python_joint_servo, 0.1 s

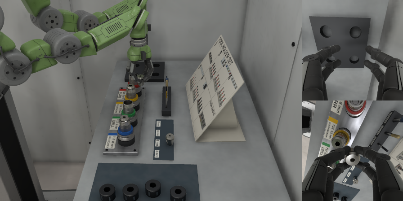R joints -40 15 65 20 43 -124 60, 486 136 167, 0 -1 -100, 92 39 0, 5, tips 19 -11 146, 18 11 145, -18 11 145, -18 -10 145. L joints 39 17 40 45 134 129 1, 485 523 118, 0 0 -100, 6 100 0, 52, tips 18 34 147, 18 -34 147, -18 -34 146, -18 35 147. Torso joints 823. Base. Camera 532 -1003 812, 0 83 -55, 100 -1 -3
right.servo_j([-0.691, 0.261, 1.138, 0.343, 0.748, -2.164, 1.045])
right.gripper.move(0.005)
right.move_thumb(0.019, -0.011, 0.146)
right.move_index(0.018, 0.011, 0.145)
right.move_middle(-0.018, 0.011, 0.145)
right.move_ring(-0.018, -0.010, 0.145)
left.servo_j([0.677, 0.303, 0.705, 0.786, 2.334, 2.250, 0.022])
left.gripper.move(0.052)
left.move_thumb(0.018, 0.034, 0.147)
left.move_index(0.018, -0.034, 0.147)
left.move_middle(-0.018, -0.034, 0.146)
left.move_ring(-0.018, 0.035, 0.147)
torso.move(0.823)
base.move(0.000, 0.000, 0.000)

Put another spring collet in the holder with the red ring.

right.servo_j([-0.788, 0.403, 1.038, 0.289, 0.737, -2.138, 1.057])
right.gripper.move(0.000)
right.move_thumb(0.018, -0.008, 0.145)
right.move_index(0.018, 0.006, 0.143)
right.move_middle(-0.018, 0.006, 0.143)
right.move_ring(-0.018, -0.006, 0.143)
left.servo_j([0.677, 0.300, 0.724, 0.783, 2.320, 2.272, 0.008])
left.move_index(0.018, -0.034, 0.146)
left.move_ring(-0.018, 0.034, 0.147)
torso.move(0.817)
